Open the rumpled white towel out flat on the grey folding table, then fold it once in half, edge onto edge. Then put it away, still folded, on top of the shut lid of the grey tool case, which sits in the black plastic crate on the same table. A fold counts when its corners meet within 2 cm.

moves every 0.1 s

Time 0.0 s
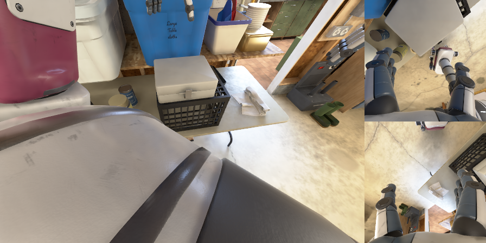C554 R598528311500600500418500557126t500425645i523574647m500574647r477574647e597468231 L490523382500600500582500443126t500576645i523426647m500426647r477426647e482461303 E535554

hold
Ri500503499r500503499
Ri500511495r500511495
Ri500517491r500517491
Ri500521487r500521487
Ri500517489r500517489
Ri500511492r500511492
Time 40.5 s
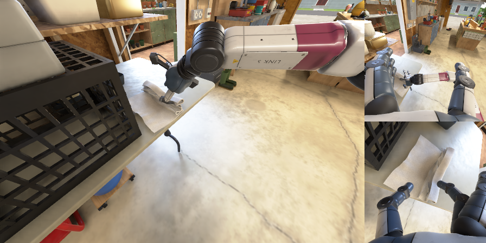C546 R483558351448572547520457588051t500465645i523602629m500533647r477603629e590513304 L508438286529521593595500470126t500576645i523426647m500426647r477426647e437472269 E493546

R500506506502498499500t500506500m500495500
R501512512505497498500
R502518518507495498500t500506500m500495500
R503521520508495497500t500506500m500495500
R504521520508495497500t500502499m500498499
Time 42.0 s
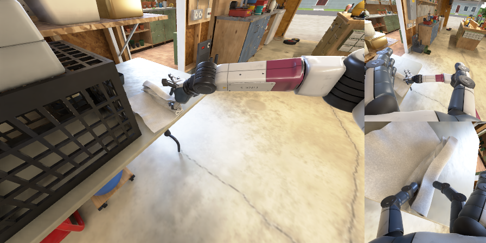C546 R486579369447567552507442581031t500475645i523603629m500524647r477602629e588524306 L508438286529521593595500470126t500576645i523426647m500426647r477426647e437472269 E493546

hold
hold
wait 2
R502501502
R503502504
R503501504
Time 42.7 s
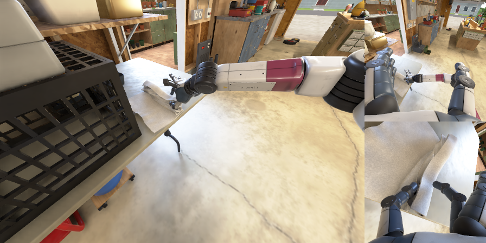C546 R487579370447567552507442581031t500475645i523603629m500524647r477602629e589525306 L508438286529521593595500470126t500576645i523426647m500426647r477426647e437472269 E493546

hold
R500500500
hold
hold
hold
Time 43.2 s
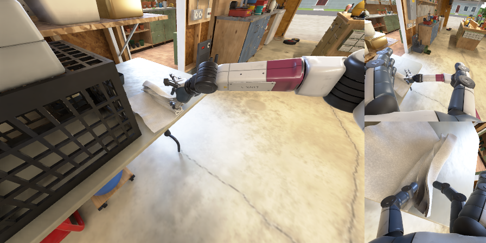C546 R487579370447567552507442581031t500475645i523603629m500524647r477602629e589525306 L508438286529521593595500470126t500576645i523426647m500426647r477426647e437472269 E493546

hold
Rt500504500m500495500
hold
Rm500495500
Rt500504500m500495500
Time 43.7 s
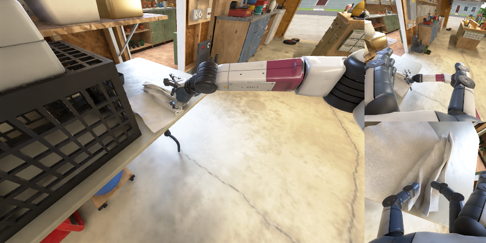C546 R487579370447567552507442581023t500478644i523603629m500519647r477602629e589525306 L508438286529521593595500470126t500576645i523426647m500426647r477426647e437472269 E493546

Rt500504500m500495500
Rt500504500m500495500
Rt500504500m500495500
Rt500504500m500495500
Rt500504500m500495500
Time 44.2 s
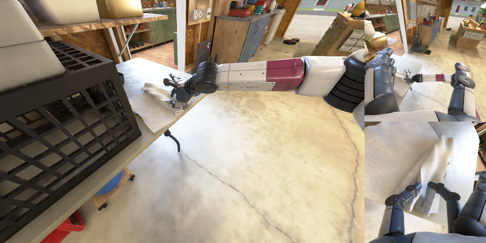C546 R487579370447567552507442581012t500483644i523603629m500512647r477602629e589525306 L508438286529521593595500470126t500576645i523426647m500426647r477426647e437472269 E493546

Rt500504501m500495500
Rt500504501m500495500
Rt500504500m500495500
Rt500505500m500495500
Rt500506500m500495500
Rt500505500m500494500
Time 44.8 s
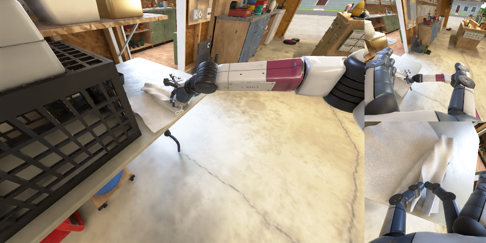C546 R487579370447567552507442581000t500490646i523603629m500505648r477602629e589525306 L508438286529521593595500470126t500576645i523426647m500426647r477426647e437472269 E493546

Rt500506499
Rt500507499
Rt500507499
Rt500504498m500493497
Rt500512494i500497503m500480490r500498501
Rt500521488i500495504m500467479r500496504
Rt500528482i500494505m500458467r500493506
Ri500494505r500493505
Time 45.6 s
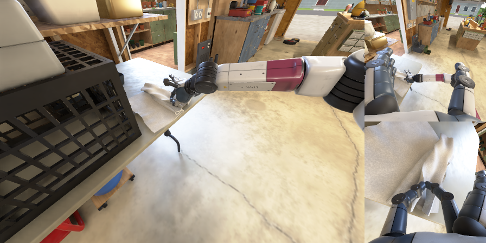C546 R487579370447567552507442581000t500493645i523598633m500504648r477598633e589525306 L508438286529521593595500470126t500576645i523426647m500426647r477426647e437472269 E493546

Ri500494505m500459468r500493505
Ri500493505r500494504
Rt500526484i500493505r500493504
Ri500493504r500493504
Ri500493504r500493504
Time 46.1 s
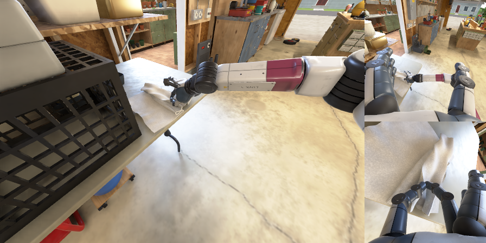C546 R487579370447567552507442581000t500494645i523589639m500504648r477587641e589525306 L508438286529521593595500470126t500576645i523426647m500426647r477426647e437472269 E493546

Ri500493504r500493503
Ri500493504r500495503
Ri500494503r500495502
hold
hold
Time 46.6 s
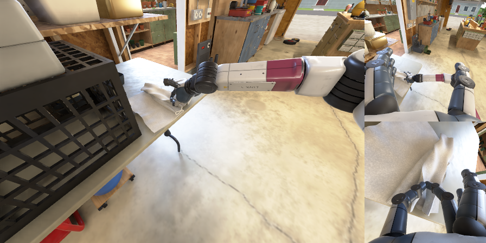C546 R487579370447567552507442581000t500494645i523579645m500504648r477578645e589525306 L508438286529521593595500470126t500576645i523426647m500426647r477426647e437472269 E493546

Ri500498501
hold
hold
hold
hold
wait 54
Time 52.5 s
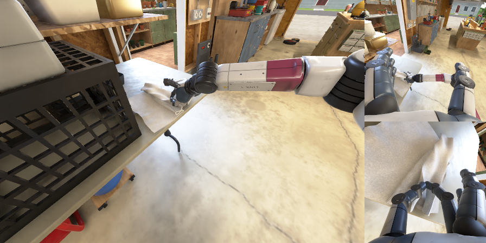C546 R487579370447567552507442581000t500494645i523578645m500504648r477578645e589525306 L508438286529521593595500470126t500576645i523426647m500426647r477426647e437472269 E493546

R502492501499502501500e503500499
R504483502497504503500t500517489i500504498m500468477r500503499
R507481506494506504500t500490499i500513493m500501495r500514493
R509482511493508504500t500470501i500514492m500534499r500518490
R513488515493510505500t500465502i500520487m500543500r500520486
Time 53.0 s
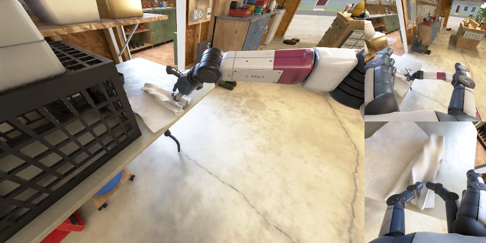C546 R491571374449568552519450584020t500480645i523590639m500518647r477593637e590522305 L508438286529521593595500470126t500576645i523426647m500426647r477426647e437472269 E493546

R515494519493511506500t500468501i500513491m500539501
R517497522492512507500t500477499i500510492r500505496
R518498524491513508500r500504496
R520498526491513508500
R520498525492513507500r500504496
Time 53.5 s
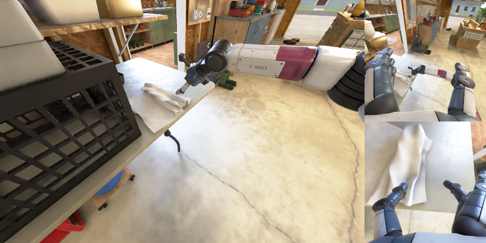C546 R499570385451570552542466584077t500453645i523602630m500547647r477599632e590523305 L508438286529521593595500470126t500576645i523426647m500426647r477426647e437472269 E493546

R518498523493512506500r500502498
R515498520493511506500
R513499517494509505500
R510499514496507504500r500502498
R507499510497505503500
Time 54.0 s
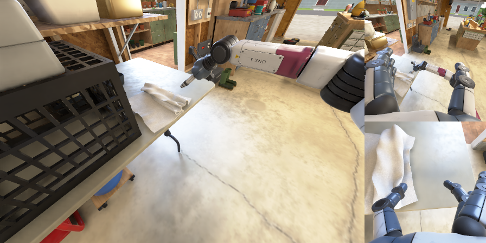C546 R507569395454571552559481578079t500451645i523602629m500547647r477597634e588525306 L508438286529521593595500470126t500576645i523426647m500426647r477426647e437472269 E493546

R505500507498504502500
R503500504r500503498
hold
Rr500504497
Rr500505496
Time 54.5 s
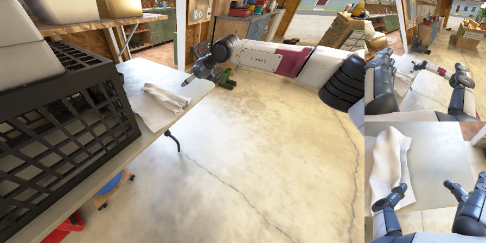C546 R508569397454572553562484577079t500451645i523602629m500547647r477600632e588525306 L508438286529521593595500470126t500576645i523426647m500426647r477426647e437472269 E493546

R499501501
R495505503500498500500
R489510507500496500500
R484515510500494499500
R481518511500493499500
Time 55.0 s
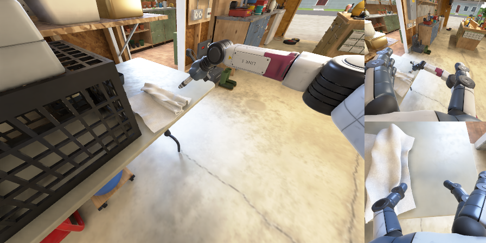C546 R504573399452572550558483580079t500451645i523602629m500547647r477603629e582529308 L508438286529521593595500470126t500576645i523426647m500426647r477426647e437472269 E493546

R481517510500494500500
R484516509501495500500
R489514506501496500500
R493513503
R495513501
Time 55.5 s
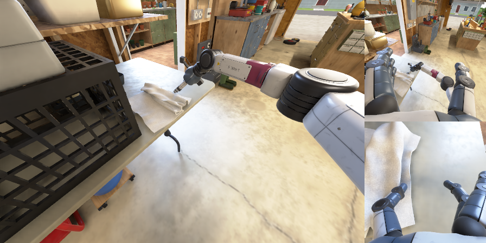C546 R496582403448572546551483585079t500451645i523602629m500547647r477603629e571535310 L508438286529521593595500470126t500576645i523426647m500426647r477426647e437471269 E493546

R496512500
R497512499
R498510499
R499506500
R499502500
